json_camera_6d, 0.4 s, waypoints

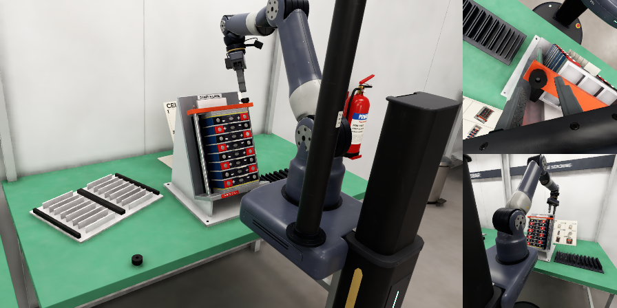R 40 -233 1348, 17 98 7, -10 9 -99, 42. Base. Camera 704, 8 -91 -40
{"arm": {"position": [0.040, -0.233, 1.348], "rotation": [0.980, -0.158, -0.118, -0.105, 0.089, -0.990], "gripper": 0.042}, "base": [0.000, 0.000, 0.000]}

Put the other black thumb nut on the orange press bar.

{"arm": {"position": [-0.005, -0.244, 1.304], "rotation": [0.908, -0.249, 0.337, 0.364, 0.068, -0.929], "gripper": 0.042}, "base": [0.000, 0.000, 0.000]}
